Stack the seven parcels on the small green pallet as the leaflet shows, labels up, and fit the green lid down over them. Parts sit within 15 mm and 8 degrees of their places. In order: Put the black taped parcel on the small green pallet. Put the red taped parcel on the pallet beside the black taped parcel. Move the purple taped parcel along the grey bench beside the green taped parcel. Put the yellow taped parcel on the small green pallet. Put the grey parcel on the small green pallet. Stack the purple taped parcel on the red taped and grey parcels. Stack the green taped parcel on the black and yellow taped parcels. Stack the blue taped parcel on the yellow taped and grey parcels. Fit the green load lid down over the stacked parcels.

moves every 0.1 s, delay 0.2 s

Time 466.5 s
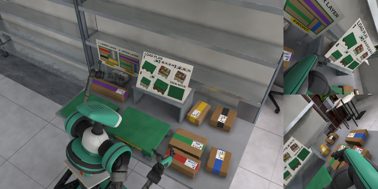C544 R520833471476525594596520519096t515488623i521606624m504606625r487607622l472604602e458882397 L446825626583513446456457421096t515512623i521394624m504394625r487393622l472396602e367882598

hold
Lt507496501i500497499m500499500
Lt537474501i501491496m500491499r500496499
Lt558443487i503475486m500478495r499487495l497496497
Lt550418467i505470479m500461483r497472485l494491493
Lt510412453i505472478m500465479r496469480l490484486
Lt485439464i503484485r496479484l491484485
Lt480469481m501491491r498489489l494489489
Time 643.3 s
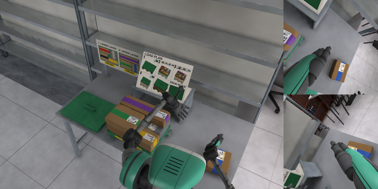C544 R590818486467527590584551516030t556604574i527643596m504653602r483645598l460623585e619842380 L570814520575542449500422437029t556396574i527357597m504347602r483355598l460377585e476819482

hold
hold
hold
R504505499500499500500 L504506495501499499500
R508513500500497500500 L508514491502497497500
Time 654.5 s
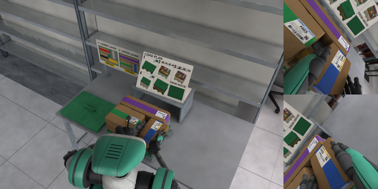C544 R504847515449530580581549533030t556604574i527643597m505653602r483644598l461622585e547856401 L501847517595530489506450413030t556396574i527356596m505346602r483355597l461377585e384841460

R493499502501497503500i498481516l499496504 L506499494498504497500
R500500499501498501500r499492508 L500500500499501499500i501514513l498504504
R508499493502495503500e515496487 L495499502498503498500r500506506
R512498489503492505500i499484512m500501498r500496504l500501500e524493479 L492495502498506496500r500505504
R508497489i499490507m500503497r500502498l500503497e519494481 L494482501498506496500i501507506m500505505l501497497
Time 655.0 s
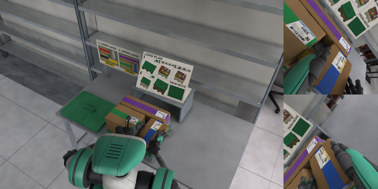C544 R505847514451531581582548531025t556604574i526637603m504651605r482638604l460619589e549856400 L499847518595531492509451413025t556396574i527361602m505352607r483360602l460381589e383841460

R501498491i500496503r500507493l500504496 L498467500i501504503m499500500r500495496l501496496
R496498492i501500500r500508492 L500456499i501502501m500499499r500492493
R493500494i501502499 L500454499i500494494m500497497
R488500502i501503498 L499457501i499490491m500496496r500497497
R482500510i500504497 L498463502i499490491m500494493e502486514
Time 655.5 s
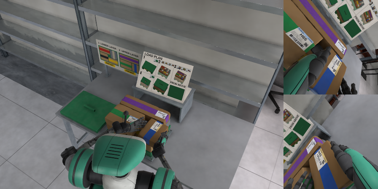C544 R508846509444528578578550537023t556603574i526630609m504654602r482643599l460623585e553855394 L498834518595527487503449414020t556397574i528368608m504354610r483357600l460377585e382835465

R479500514 L496473503i499494494m500495494
R478500514i499502498 L495482503m500496496
R479500513i499502498e487501517 L495490503
R481500512i499502498 L497494502
R486500509i499500500 L497498502
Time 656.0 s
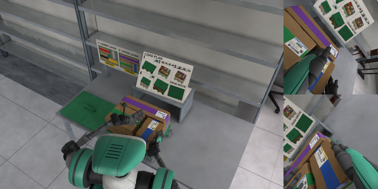C544 R498846514444527578578550538027t556604574i527638603m504654602r482644598l460623585e545857402 L496819519595527486502449414030t556396574i527357597m504347602r483355598l460377585e382830469

R491500506i499500499
R496499503i499501499
hold
Ri499500501
Rl501500500
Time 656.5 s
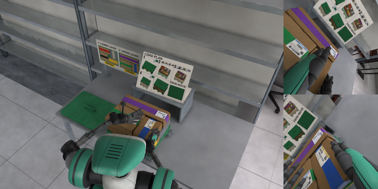C544 R494846517445528579578550537030t556604574i526643597m504654602r482645597l460623585e542857405 L495818520595527486502449414030t556396574i527356597m504346602r483355598l460377585e381830469

hold
Ri500499500
Ri500499501l500499501
L499500501
hold
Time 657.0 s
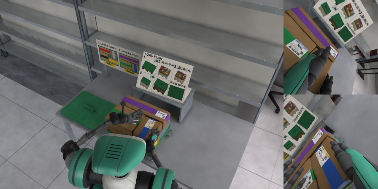C544 R493846517444528578578550537030t556604574i526644596m504654602r482645597l460624584e542857405 L495819520595527486502449414030t556396574i527356597m504346602r483355598l460377585e381830469

Ri501499501l500499501
Rm501500500r501500501
Rl500499502
hold
R503500497m500499500
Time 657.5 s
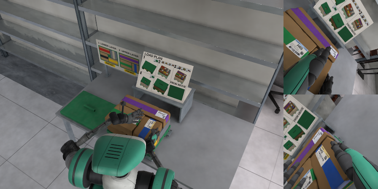C544 R493846517444528578578550537030t556604574i527644596m505654602r483646597l460623584e542857405 L495819520595527486502449414030t556396574i527356597m504346602r483355598l460377585e381830469

R509499491l501497503
R509499483500497501500r499501498l500499501
R503499476499495501500l500501499e516498481
R495499470498493502500e516498480
R488499464496491502500i500501499r500501498l500501499e515497478
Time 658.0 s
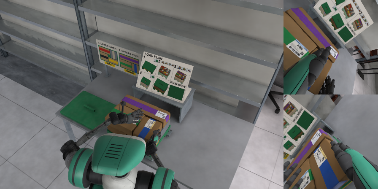C544 R496846511441527576576551540029t556604574i527643597m505653602r482644599l460622586e546857400 L495819520595527486502449414030t556396574i527356597m504346602r483355598l460377585e381830469

R484499461496489502500e514496476
R482498460496488502500e514495477
R480500463496488502500e512495480
R478500468497488501500r500503497e509496486
R473501480499487500500e504498495
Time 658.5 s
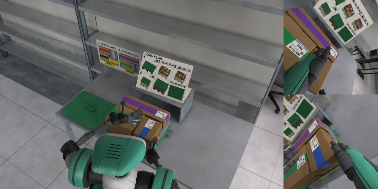C544 R488846491428530563566557549030t556604574i527644596m505653602r483643601l460623585e554855389 L495819520595527486502449414030t556396574i527356597m504346602r483355598l460377585e381830469

R468502492501487500500r500503496e497502506
R465502504503488499500r500502497e491504515
R465503512504490499500r500500499e487505520
R468503515505491499500r500499501e487504521
R473503514504492500500e489503518
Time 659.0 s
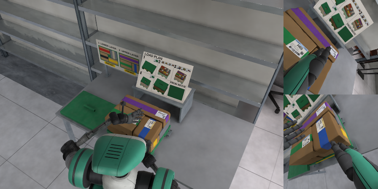C544 R472847487417529548555555563030t556604574i527644596m505653602r483646596l460623585e551856392 L495819520595527486502449414030t556396574i527356597m504346602r483355598l460377585e381830469

R481502512503494500500e492502514
R489501511503496500500e496500511
R497500510
R503500510
R506499509
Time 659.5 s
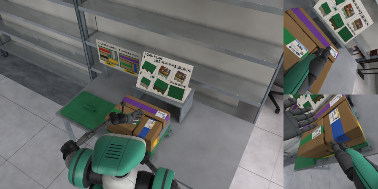C544 R463848493413527541549551571030t556604574i527644596m505653602r483645598l460623585e547857399 L495819520595527486502449414030t556396574i527356597m504346602r483355598l460377585e381830469

R507500509
R506500507
hold
hold
hold
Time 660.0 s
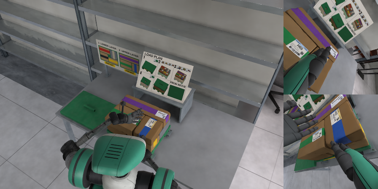C544 R465848496413527541549551571029t556604574i526642599m505653602r483645598l460623585e548856401 L495819520595527486502449414030t556396574i527356597m504346602r483355598l460377585e381830469

R497499495i501502497 L500499500
R494497491i502503496 L499497500
R493489492i501502498 L499489499
R496479497i500500501 L500479499
R499467500e498496519 L500468500
R501461501e498494524 L499463501
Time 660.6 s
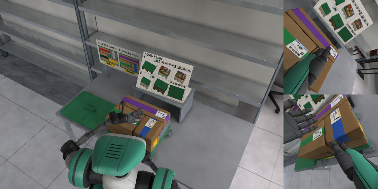C544 R464845494413527541549551571030t556604574i527645595m505653602r483645598l460623585e546857401 L495816520595527486502449414030t556396574i527356597m504346602r483355598l460377585e382829471

R506463502500499500500i500501499e501493522 L494467503501501502500
R512470502e505493516 L486477505502502504500
R521478502500498500500 L475492509504502506500
R530484503 L466504512505502508500
R538487505500498500500 L457512515506503510500
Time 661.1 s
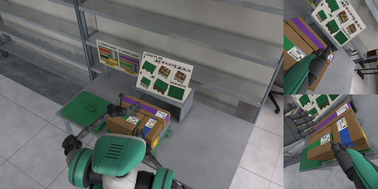C544 R467829494413527541549551571030t556604574i527645596m505653602r483645598l460623585e548853410 L491802521594531485502450413030t556396574i527356597m504346602r483355598l460377585e381822475

R542487505500497500500 L452513517506503511500
R545487505500497501500 L449514517506503512500
R545486505500498501500 L449514517507504512500
R545486506500498500500e526484489 L449514517507504512500
R544486506501497500500e525483490 L449514518507503512500
